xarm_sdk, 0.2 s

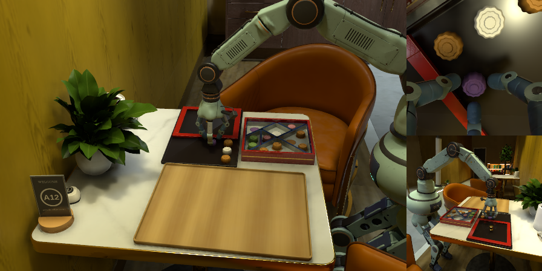R 579 6 784, 0 0 -100, 76 65 0, 36, tips 0 -26 146, 23 13 146, -22 13 146. Base. Camera 216 1231 1538, 26 -82 -50, -96 -29 -2
arm.set_servo_cartesian([578.6, 5.6, 783.7, -180.0, 0.0, 130.4])
arm.set_gripper_position(217)
arm.move_thumb(0.0, -26.4, 146.3)
arm.move_index(22.7, 13.3, 146.4)
arm.move_middle(-22.3, 12.9, 146.4)
base.move(0.0, 0.0, 0.0)

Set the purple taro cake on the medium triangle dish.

arm.set_servo_cartesian([577.9, 6.3, 776.7, -180.0, 0.0, 130.4])
arm.set_gripper_position(218)
arm.move_thumb(0.0, -26.7, 145.9)
arm.move_index(22.9, 13.6, 146.4)
arm.move_middle(-22.6, 12.9, 146.3)
